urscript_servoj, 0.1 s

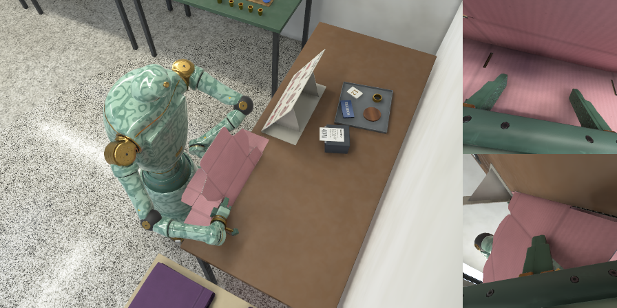R joints 44 27 -26 76 143 -116 66, 490 -126 73, -28 89 -37, -24 -43 -87, 0. L joints 86 8 -123 121 60 -128 173, 423 26 18, 80 0 -60, 0 -100 0, 100. Torso joints 258. Base. Camera 984 -718 1715, -31 42 -85, 87 48 -7
servoj([0.7729, 0.4683, -0.4495, 1.3254, 2.4985, -2.0242, 1.1588]) # right
rq_move(255) # right
servoj([1.4949, 0.1358, -2.1548, 2.1092, 1.0388, -2.2253, 3.0137]) # left
rq_move(23) # left
set_torso([0.258])
set_base([0.000, 0.000, 0.0000])

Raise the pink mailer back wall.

servoj([0.7506, 0.4513, -0.4251, 1.3717, 2.4468, -2.0474, 1.1176]) # right
servoj([1.4940, 0.1410, -2.1662, 2.0919, 1.0248, -2.1506, 2.9817]) # left
set_torso([0.257])
